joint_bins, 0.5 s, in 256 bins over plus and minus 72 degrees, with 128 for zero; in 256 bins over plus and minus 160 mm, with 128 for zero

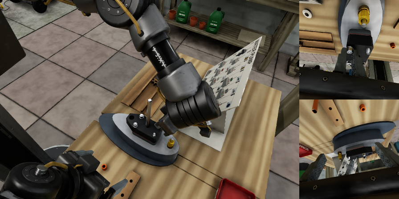R joints 60 22 -59 116 -81 -24 94, 466 -7 992, 17 56 -81, -96 29 0, 110. L joints 96 -5 -148 53 -73 55 -64, 551 199 948, -44 17 -88, -35 -94 0, 12. Torso joints 804. Base. Camera 602 -128 1468, -18 61 -77, 94 34 5

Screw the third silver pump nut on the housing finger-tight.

128 128 128 128 128 128 128 254 131 125 129 138 129 114 110 0 128 128 128 128
